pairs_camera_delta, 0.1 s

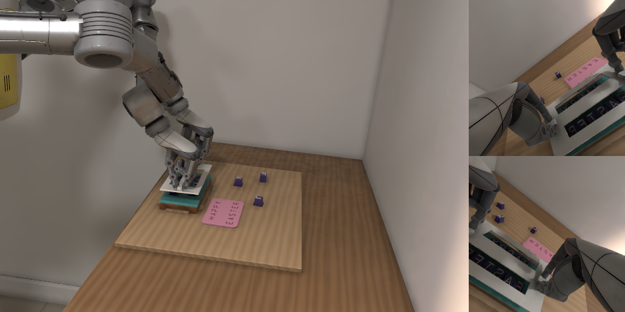R -133 69 1288, -8 94 33, 99 12 -10, 2, tips 16 35 134, 18 58 136, 7 48 68, -11 47 60. L -111 11 1462, -9 94 33, -99 -13 9, 2, tips 16 -35 134, 18 -58 135, 7 -48 68, -11 -47 60. Base. Camera 1431, 9 -94 -33

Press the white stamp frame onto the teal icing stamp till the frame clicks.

R: position x=-1 y=-1 z=+3 rotation rx=+0.0 ry=+0.2 rz=+0.0 grip=-2 thumb thumb_x=+4 thumb_y=+12 thumb_z=-3 index index_x=+2 index_y=-11 index_z=-4 middle middle_x=+0 middle_y=-1 middle_z=+0 ring ring_x=+0 ring_y=+0 ring_z=+0 | L: position x=+0 y=+0 z=-1 rotation rx=-0.1 ry=+0.1 rz=+0.0 grip=-2 thumb thumb_x=+1 thumb_y=-11 thumb_z=-3 index index_x=+1 index_y=+10 index_z=-3 middle middle_x=+0 middle_y=+0 middle_z=+0 ring ring_x=+0 ring_y=+1 ring_z=+0
